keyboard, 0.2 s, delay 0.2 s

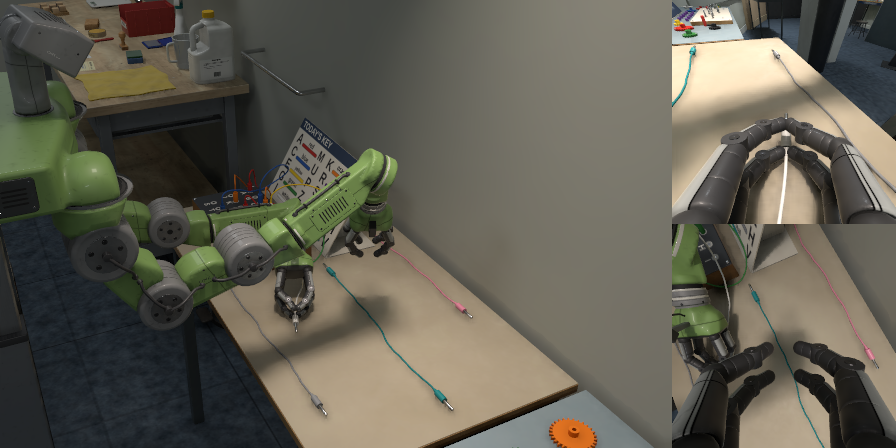R 81 868 1447, -1 92 39, 100 -1 4, 21, tips 18 -18 146, 18 18 147, -18 19 147, -18 -19 146. L -82 1024 1417, 8 51 -86, -100 0 -10, 0, tips 18 7 146, 18 -4 146, -18 -5 146, -18 12 147. Base. Camera 1051, 0 49 87, 100 -1 0

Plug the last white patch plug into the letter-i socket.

R> d4 r16 s8 i2 e4 L> d8 r15 w5 i5 e2 j1
